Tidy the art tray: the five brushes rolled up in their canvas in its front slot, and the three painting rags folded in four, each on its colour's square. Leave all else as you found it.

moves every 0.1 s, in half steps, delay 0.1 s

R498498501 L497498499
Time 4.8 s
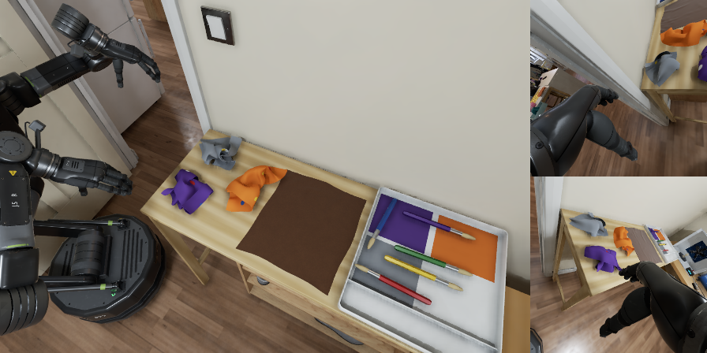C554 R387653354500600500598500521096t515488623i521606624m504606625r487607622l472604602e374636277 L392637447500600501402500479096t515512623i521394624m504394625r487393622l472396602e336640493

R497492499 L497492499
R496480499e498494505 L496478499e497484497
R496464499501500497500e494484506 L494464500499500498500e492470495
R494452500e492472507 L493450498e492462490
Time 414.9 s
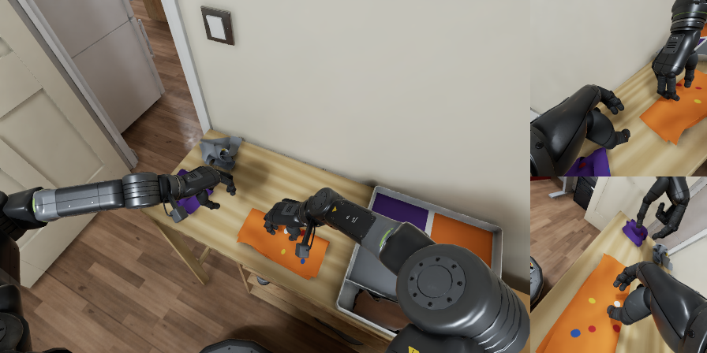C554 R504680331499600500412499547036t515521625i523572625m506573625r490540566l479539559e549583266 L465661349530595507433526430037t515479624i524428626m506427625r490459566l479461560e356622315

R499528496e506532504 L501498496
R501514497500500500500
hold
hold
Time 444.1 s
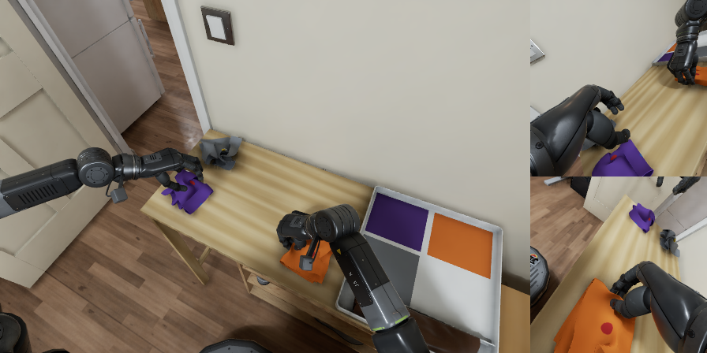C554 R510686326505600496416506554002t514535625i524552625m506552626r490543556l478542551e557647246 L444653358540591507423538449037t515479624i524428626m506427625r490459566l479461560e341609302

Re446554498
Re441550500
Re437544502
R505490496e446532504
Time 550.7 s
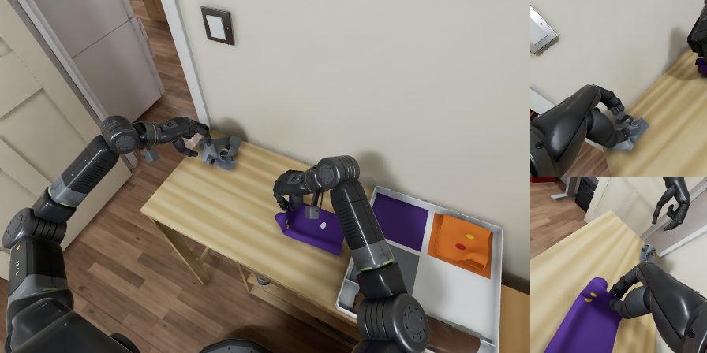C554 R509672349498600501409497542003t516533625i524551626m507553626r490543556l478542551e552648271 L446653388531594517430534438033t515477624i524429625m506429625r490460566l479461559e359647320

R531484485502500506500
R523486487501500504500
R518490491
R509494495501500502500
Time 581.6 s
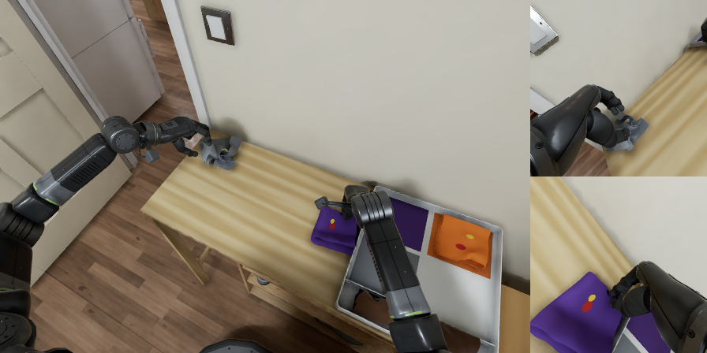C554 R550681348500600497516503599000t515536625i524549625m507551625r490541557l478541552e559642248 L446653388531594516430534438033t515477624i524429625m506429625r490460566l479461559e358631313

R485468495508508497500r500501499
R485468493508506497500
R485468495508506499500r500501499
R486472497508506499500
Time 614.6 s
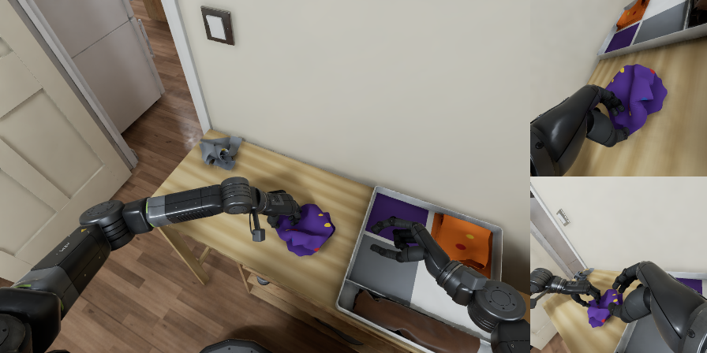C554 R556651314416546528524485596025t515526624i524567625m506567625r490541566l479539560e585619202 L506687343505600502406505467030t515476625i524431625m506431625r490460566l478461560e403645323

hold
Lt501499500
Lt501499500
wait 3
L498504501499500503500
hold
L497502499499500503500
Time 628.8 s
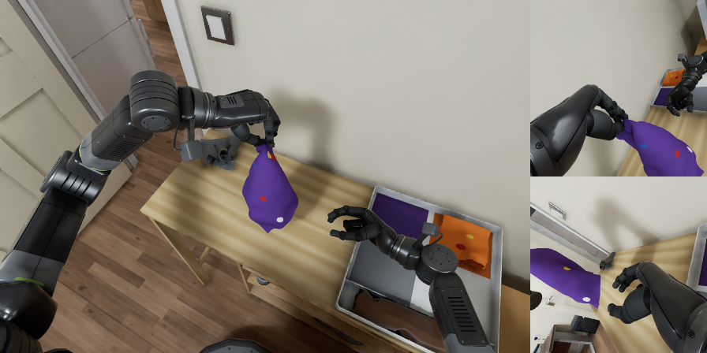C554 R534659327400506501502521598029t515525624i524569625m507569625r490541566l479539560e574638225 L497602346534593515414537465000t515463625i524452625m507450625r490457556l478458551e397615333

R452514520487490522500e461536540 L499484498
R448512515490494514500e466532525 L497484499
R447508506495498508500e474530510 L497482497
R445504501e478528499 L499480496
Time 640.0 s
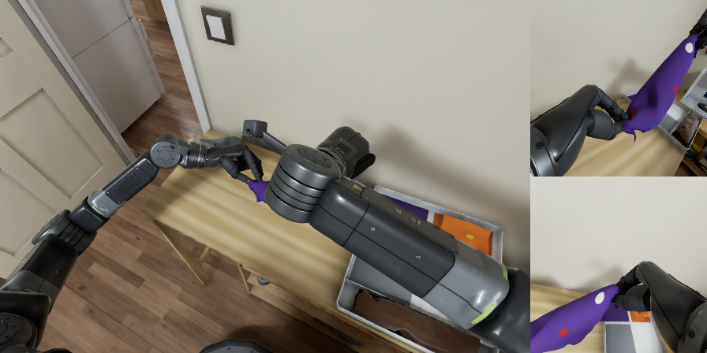C554 R527604332508594534571471564000t515541626i524551626m505547625r490543556l478541551e566577247 L489643350566558452432518429000t514463625i524453625m507450625r490457556l478458551e379647317

R499492498
hold
L501498496
hold
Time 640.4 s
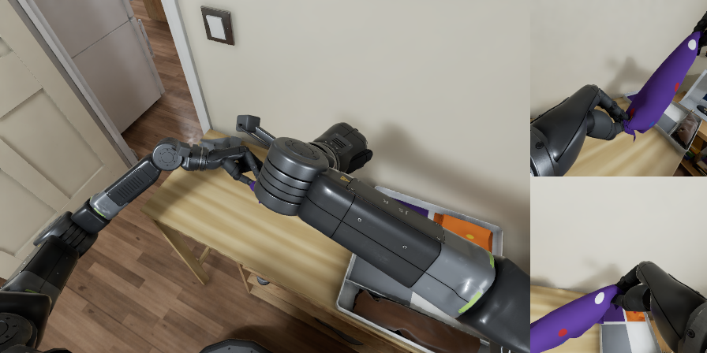C554 R527603332512594533571469563000t515541626i524551626m505547625r490543556l478541551e564575249 L490644350566557451432517428000t514463625i524453625m507450625r490457556l478458551e380648316

hold
hold
hold
hold
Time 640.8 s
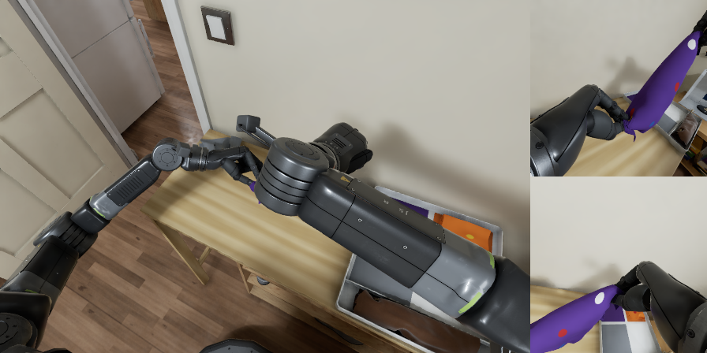C554 R527603332512594533571469563000t515541626i524551626m505547625r490543556l478541551e564575249 L490644350566557451432517428000t514463625i524453625m507450625r490457556l478458551e379648316

hold
hold
hold
hold
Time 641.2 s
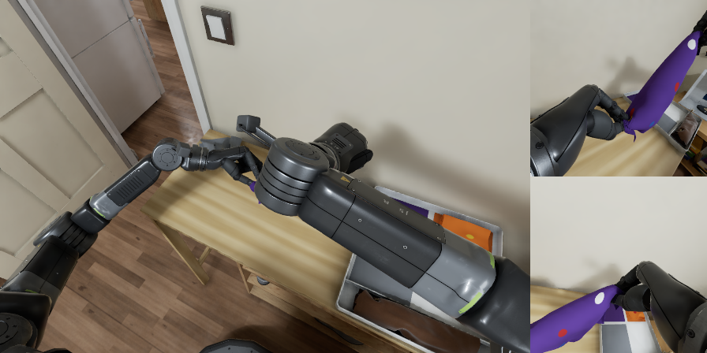C554 R527603332512594533571469563000t515541626i524551626m505547625r490543556l478541551e564575249 L490644350566557451432517428000t514463625i524453625m507450625r490457556l478458551e379648316

hold
L499498498
Lt502487496i498503499m499501498r500500501l500500501
L497496499t501500498i501490501m500490500r500503503l501502503
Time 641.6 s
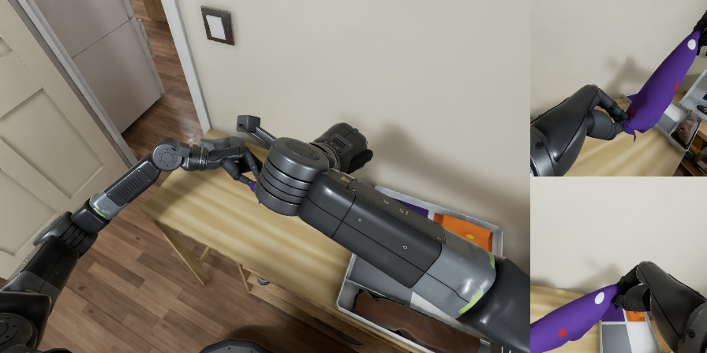C554 R527603332512594533571469563000t515541626i524551626m505547625r490543556l478541551e564575249 L490644350566557451432517428000t514463625i524453625m507450625r490457556l478458551e379648316

L497496499t501513500i501481502m500481501r500503506l501502505
Lt501517500i501478501m500479501r500501505l501502507
Lt500516501i500483500r500500504
Lt500507500i499491499m500494500r500500502
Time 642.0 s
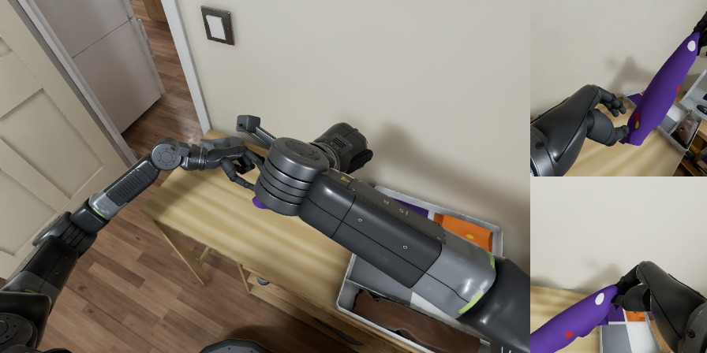C554 R527603332512594533571469563000t515541626i524551626m505547625r490543556l478541551e564575249 L489644350566557451432517428028t515475624i525433627m506431625r490460562l479461557e379648316

Lr500500502l500500502
Lr500500502
Lr500500502
Lr500500502
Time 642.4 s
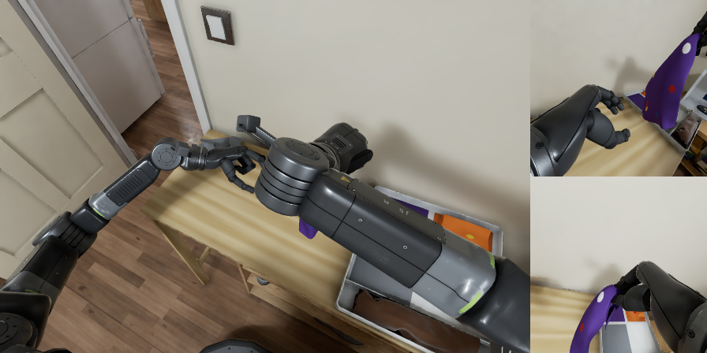C554 R527603332512594533571469563000t515541626i524551626m505547625r490543556l478541551e564575249 L489644350566557451432517428037t515479624i524427626m506427625r490460564l479461559e379648316

hold
hold
L501496497
hold
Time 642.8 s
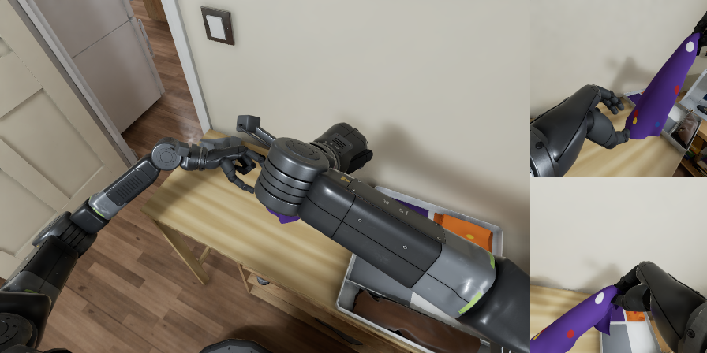C554 R527603332512594533571469563000t515541626i524551626m505547625r490543556l478541551e564575249 L489644350566557451432517428037t515479624i524427626m506427625r490460566l479461560e379648316

hold
L501498497
hold
hold
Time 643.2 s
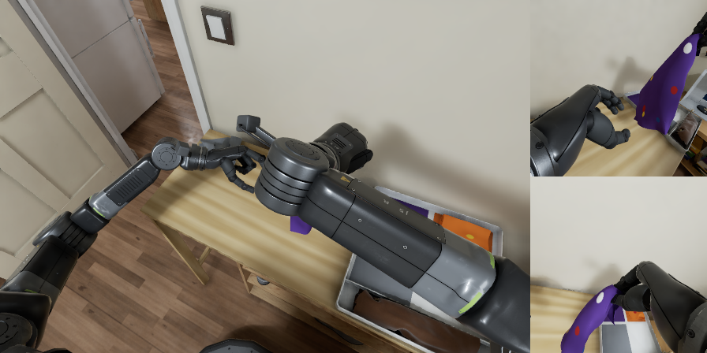C554 R527603332512594533571469563000t515541626i524551626m505547625r490543556l478541551e564575249 L489644350566557451432517428037t515479624i524427626m506427625r490460566l479461560e379648316

hold
hold
hold
hold
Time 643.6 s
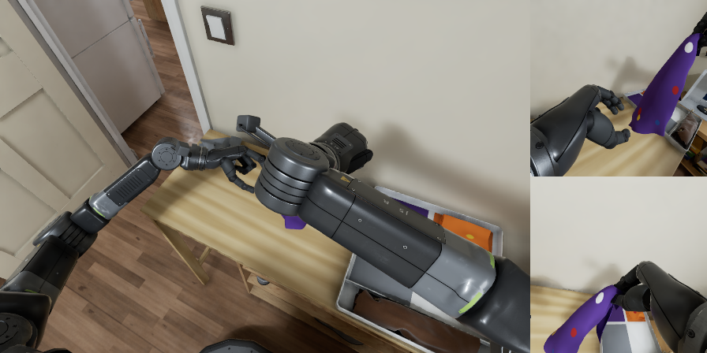C554 R527603332512594533571469563000t515541626i524551626m505547625r490543556l478541551e564575249 L489644350566557451432517428037t515479624i524427626m506427625r490460566l479461560e379648316

R499498498500508500500 L496500499499500498500
R497498499499516498500 L491502503497498497500
R496498499497522499500e470484524 L483506506495496498500
R494498500497526499500e462472524 L479508507495496498500
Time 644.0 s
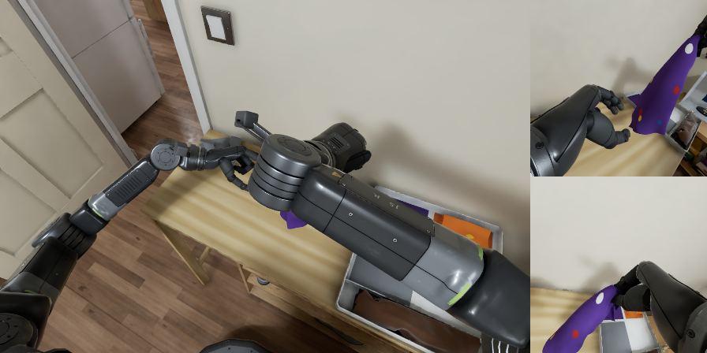C554 R527603332515594531576469558000t515541626i524551626m505547625r490543556l478541551e562574251 L488644351567555451433517428037t515479624i524427626m506427625r490460566l479461560e379648315

R494498502497528497500e457464522 L479508507494496496500
R494498502497530497500e451462522 L482506509494496496500
R496500501497530497500e449466523 L482508509494496496500
R496498501497530497500e448468521 L482508509494496496500
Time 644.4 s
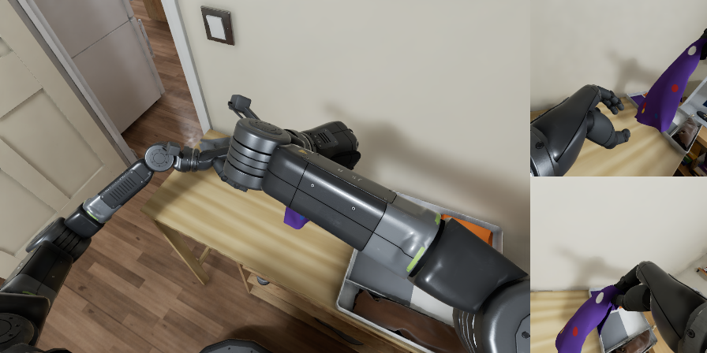C554 R525603333522594525586469541000t515541626i524551626m505547625r490543556l478541551e553567256 L484646353570551451436516425037t515479624i524427626m506427625r490460566l479461560e376649313

R496498499497530499500e447470519 L481506507495496498500
R496498499497530499500e447476519 L481506505495494498500
R498496501496530499500e445480520 L480506503494490496500
R498498501496530499500e445484520 L480506499494488496500
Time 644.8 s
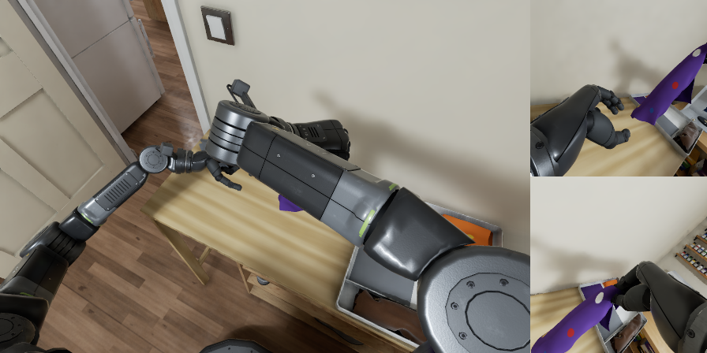C554 R525603333528595517593469521000t515541626i524551626m505546625r490543556l478541551e542561260 L479648355574547452440514422037t515479624i524427626m506427625r490460566l479461560e373650311

R498496501496530499500 L482506498497488497500
R496498501496528499500 L484506497497486497500
R496500501496528499500e454506521 L486506497497486497500
R498500501497528499500e445496518 L484506497497486497500
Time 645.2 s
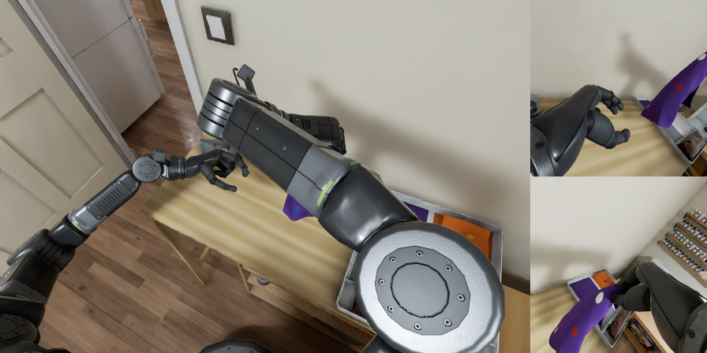C554 R524603334531595507595469502000t516541626i524551626m505546625r490543556l478541551e532560265 L476650356580543458448513415037t515479624i524427626m506427625r490460566l479461560e367651307

R498496501497530499500e437492514 L483504495495486498500
R497496499496530501500e433494514 L483504493495486498500
R497496499496530501500e429500515 L483506495497486497500
R498498501496528501500e429508515 L484506497497486497500
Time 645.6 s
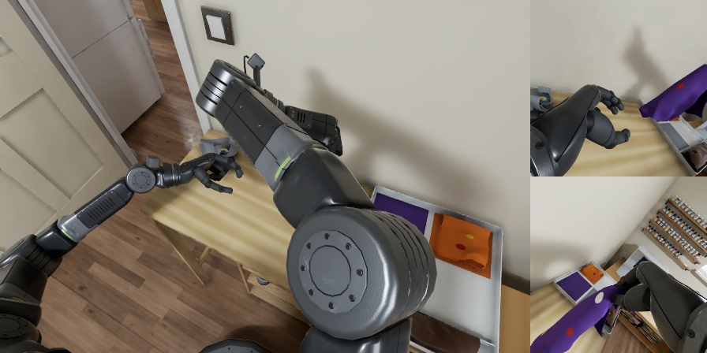C554 R523603334531595497593469481000t516541626i524552626m505546625r490543556l478541551e519559268 L472652356585540465458511410037t515479624i524427626m506427625r490460566l479461560e362650303

R498496501498520501500e445510511 L486504497497486499500
L488504496497488499500
L494502494497494499500
R502498495502500499500 L499498496
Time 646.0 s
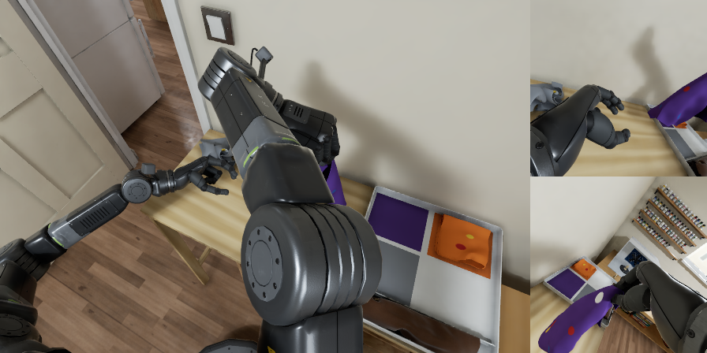C554 R523603335530595492590469471000t516541626i524552626m505546625r490543556l478541551e508560270 L469653356588538472466510406037t515479624i524427626m506427625r490460566l479461560e357649300

hold
R501498497500500500500
hold
hold
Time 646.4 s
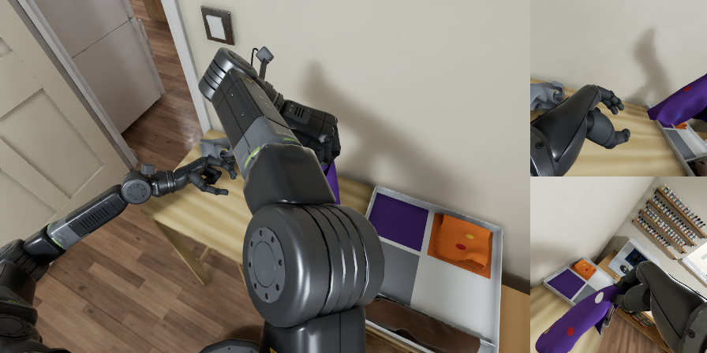C554 R523603335530595493590469471000t516541626i524552626m505546625r490543556l478541551e508560270 L469653356588538472467509406037t515479624i524427626m506427625r490460566l479461560e356648299

hold
hold
hold
R502498495
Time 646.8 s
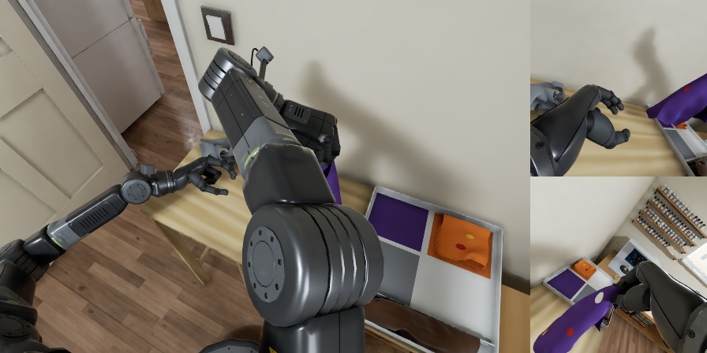C554 R523603335530595492590469471000t516541626i524552626m505546625r490543556l478541551e508560270 L469653356588538472466509406037t515479624i524427626m506427625r490460566l479461560e356648299

hold
hold
hold
hold
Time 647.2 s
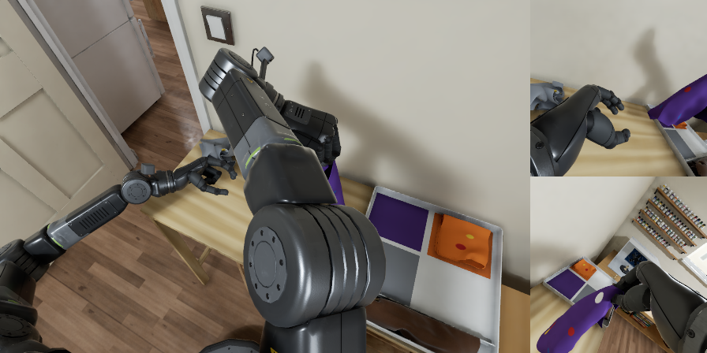C554 R523603334530595493590469471000t516541626i524552626m505546625r490543556l478541551e509560270 L469653356588538472466509406037t515479624i524427626m506427625r490460566l479461560e356648299

hold
hold
hold
hold
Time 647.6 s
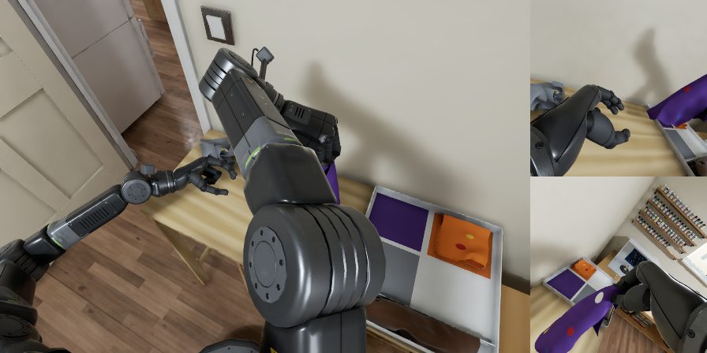C554 R523603335530595492590469471000t516541626i524552626m505546625r490543556l478541551e509560270 L469653356588538472466509406037t515479624i524427626m506427625r490460566l479461560e356648299

hold
hold
hold
hold
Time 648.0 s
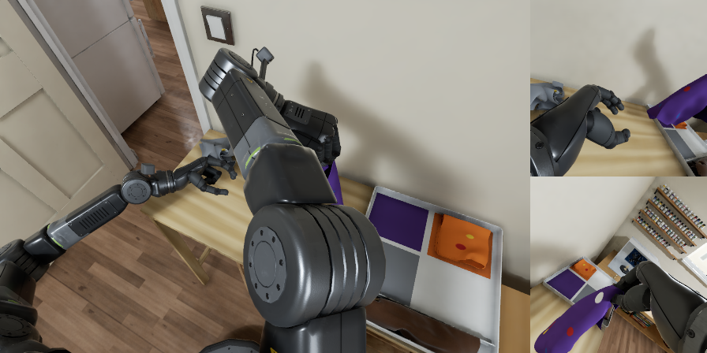C554 R523603334530595492590469471000t516541626i524552626m505546625r490543556l478541551e509560270 L469653356588538472466509406037t515479624i524427626m506427625r490460566l479461560e356648299

hold
hold
hold
hold
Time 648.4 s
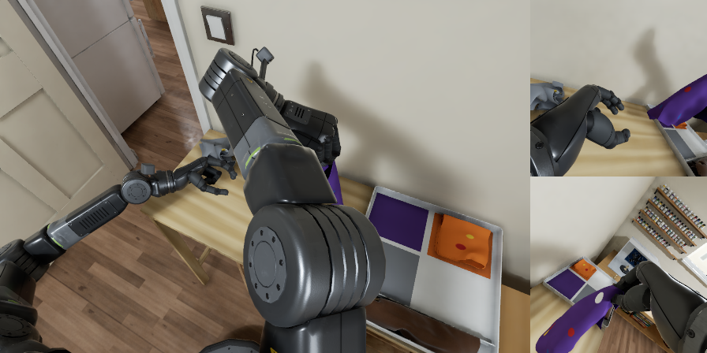C554 R523603335530595492590469471000t516541626i524552626m505546625r490543556l478541551e509560270 L469653356588538472466509406037t515479624i524427626m506427625r490460566l479461560e356648299

hold
hold
hold
hold
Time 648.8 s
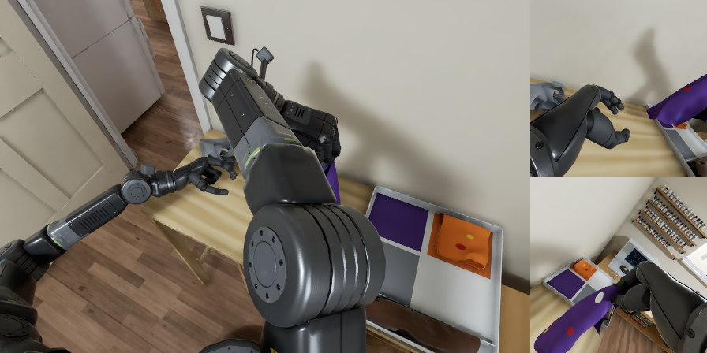C554 R523603335530595492590469471000t516541626i524552626m505546625r490543556l478541551e509560270 L469653356588538472466509406037t515479624i524427626m506427625r490460566l479461560e356648299

hold
hold
hold
hold
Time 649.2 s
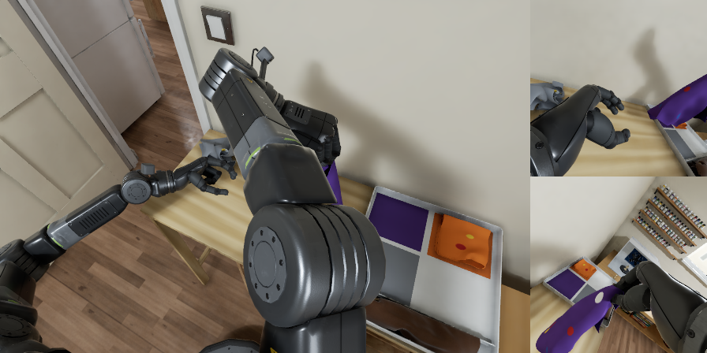C554 R523603335530595492590469471000t516541626i524552626m505546625r490543556l478541551e509560270 L469653356588538472466509406037t515479624i524427626m506427625r490460566l479461560e356648299

hold
hold
hold
hold
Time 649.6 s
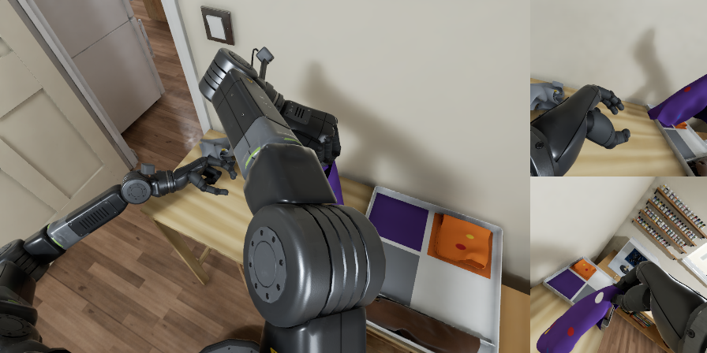C554 R523603334530595492590469471000t516541626i524552626m505546625r490543556l478541551e509560270 L469653356588538472466509406037t515479624i524427626m506427625r490460566l479461560e356648299

hold
hold
hold
hold
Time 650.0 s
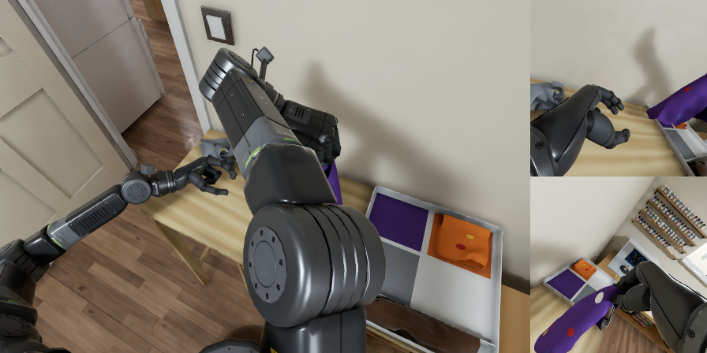C554 R523603334530595492590469471000t516541626i524552626m505546625r490543556l478541551e509560270 L469653356588538472466509406037t515479624i524427626m506427625r490460566l479461560e356648299

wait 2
L509492484498494501500t500497500i500504500m500503500
L516484469496488499500t500495500i500506500m500505500
L524476455493482498500t500495500m500505500e509532478
L528470447491478499500t500498500i500502500m500501500e533568461
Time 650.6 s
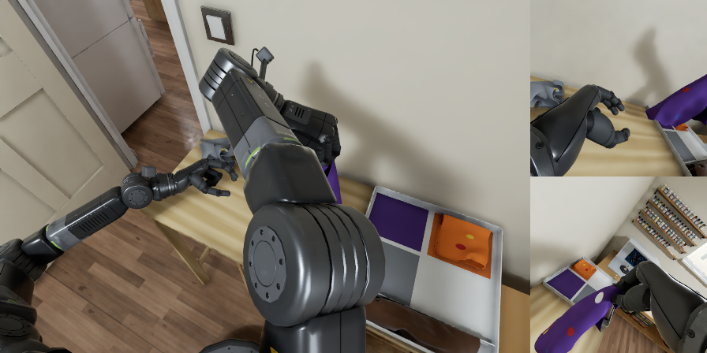C554 R523603335530595492590469471000t516541626i524552626m505546625r490543556l478541551e509560270 L470652353589538475471508405031t515477624i524431626m506430625r490460566l479461560e355648299

L529468445489474500500i500501500m500501500
L529470445489472500500t500498500i500502500m500502500
L529470445489472500500t500493499i499504499m500505499r500500498l500500498
L530468447491472499500t500499500i500500499m500501500r500501500l501500500
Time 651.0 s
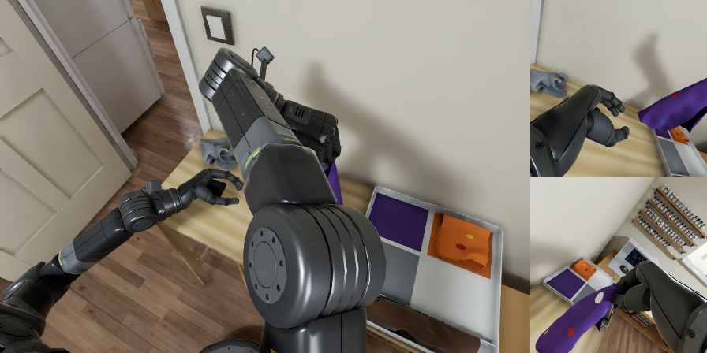C554 R523603334530595492590469471000t516541626i524552626m505546625r490543556l478541551e509560270 L476646342593536489488500401026t515474624i524433626m506433625r490460566l479461560e366664290

L532468446491474499500i500498500m500499500r500500501
L534468447489474500500r500500501l500500501
L539470454489472498500
L541474462490472495500e612526485
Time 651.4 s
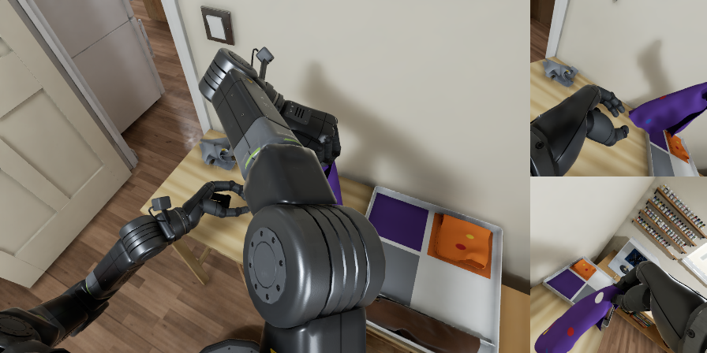C554 R523603334530595492590469471000t516541626i524552626m505546625r490543556l478541551e508560270 L483639332594535506509492401024t515473624i524433625m506434625r490460566l479461559e386676284

L545476467489472493500e602512495
L547478470487472494500e596498506
L547478470487470492500e594490508
L545480471489470493500e596488500
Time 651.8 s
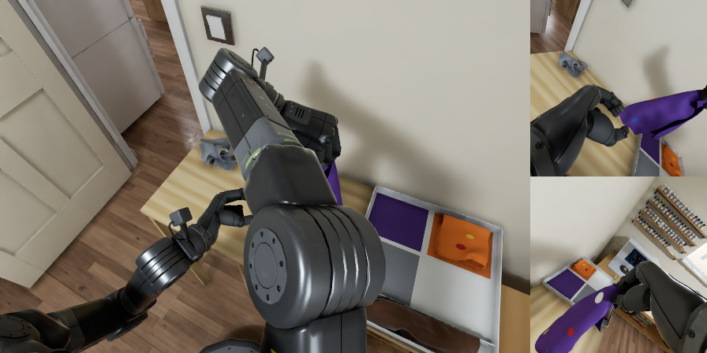C554 R523603334530595492590469471000t516541626i524552626m505546625r490543556l478541551e508560270 L492634326592531523530482406025t515473624i524433625m506433625r490460566l479461560e409679283

L547480470489472493500e597482497
L552480473489474493500e591474505
L550486486492480495500e566470519
L547498502495488498500e538472529
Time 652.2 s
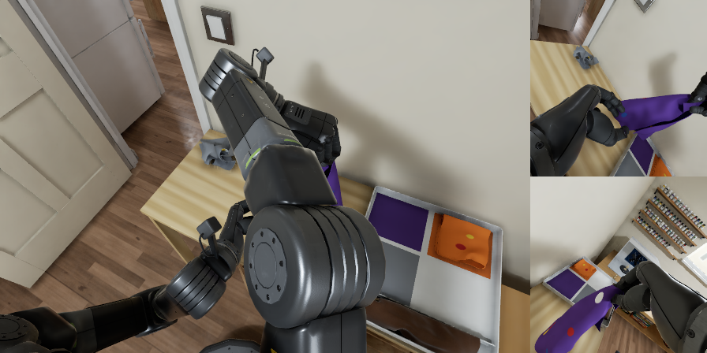C554 R523603334530595492590469471000t516541626i524552626m505546625r490543556l478541551e508560270 L502630321587529540548472417025t515473624i524433625m506433625r490460566l479461560e429675283

L538504510e517480528
L525506510e504488522
L512504504500500500500e498494513
R499496496
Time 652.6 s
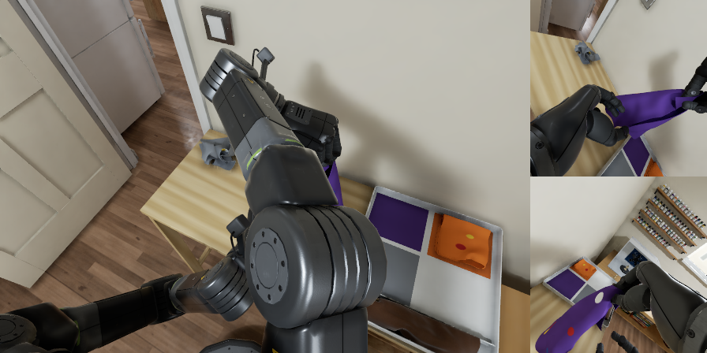C554 R523603334530595492590469471000t516541626i524552626m505546625r490543556l478541551e508560270 L510631323585529544552470420025t515473624i524433625m506433625r490460566l479461560e435671289

hold
hold
hold
hold
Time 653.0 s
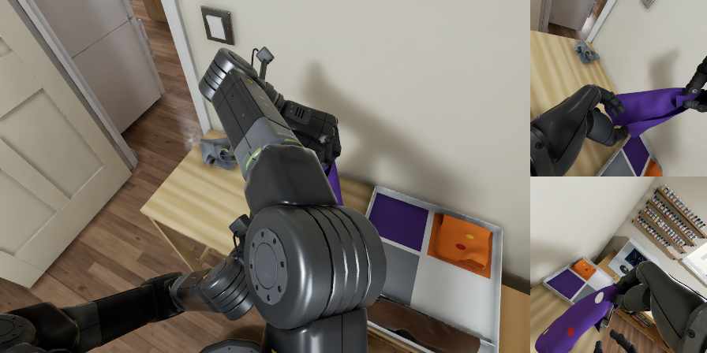C554 R523603334530595493590469471000t516541626i524552626m505546625r490543556l478541551e508560270 L511631323585529544552470420025t515473624i524433625m506433625r490460566l479461560e435670289

hold
hold
hold
hold
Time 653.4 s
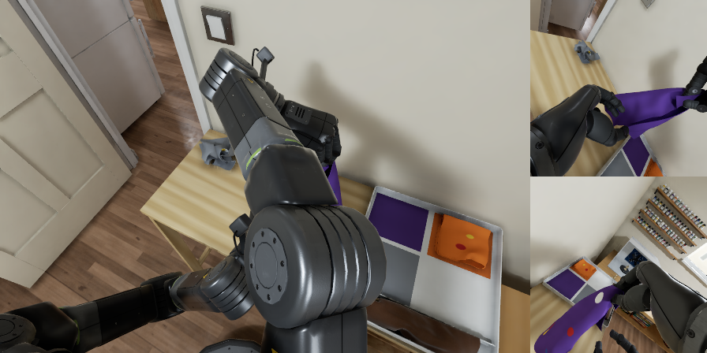C554 R523603334530595492590469471000t516541626i524552626m505546625r490543556l478541551e508560270 L511631323585529544552470420025t515473624i524433625m506433625r490460566l479461560e435670289

hold
hold
hold
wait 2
L512502504e499492515
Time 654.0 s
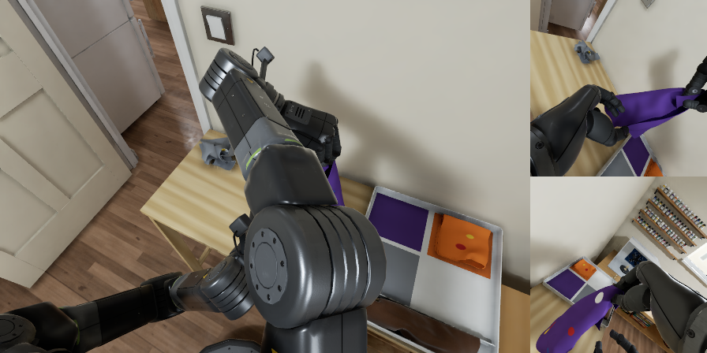C554 R523603334530595492590469471000t516541626i524552626m505546625r490543556l478541551e508560270 L511631323585529544552470420025t515473624i524433625m506433625r490460566l479461560e435670289

L523506511e498484529
L528510513e500484523
L528510513e503486520
L527510511e505490515
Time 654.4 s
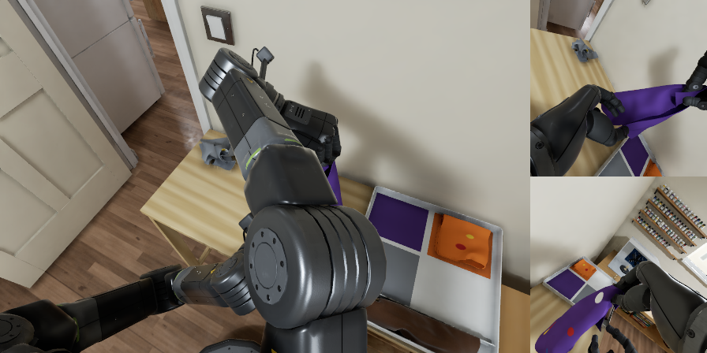C554 R523603334530595493590469471000t516541626i524552626m505546625r490543556l478541551e508560270 L515633325585529545552470420025t515473624i524433625m506433625r490460566l479461560e434668293

L525506510
L517502505
hold
hold
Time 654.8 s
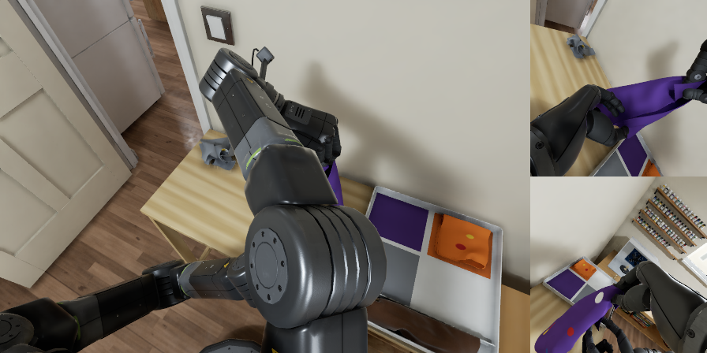C554 R523603334530595492590469471000t516541626i524552626m505546625r490543556l478541551e508560270 L520635328585529544552470420025t515473624i524433625m506433625r490460566l479461560e436666295

hold
hold
hold
hold
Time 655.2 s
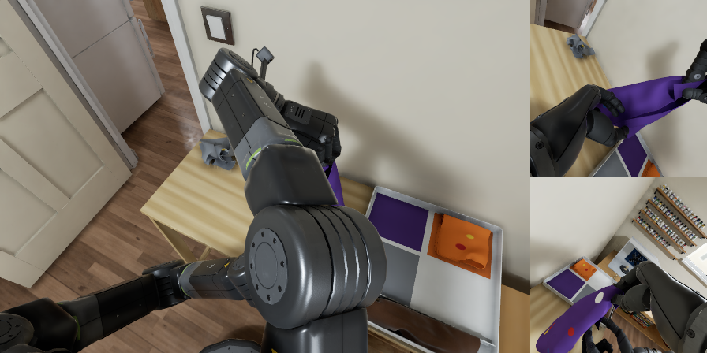C554 R523603334530595493590469471000t516541626i524552626m505546625r490543556l478541551e508560270 L520634328585529544552470420025t515473624i524433625m506433625r490460566l479461560e436666295

hold
hold
hold
hold
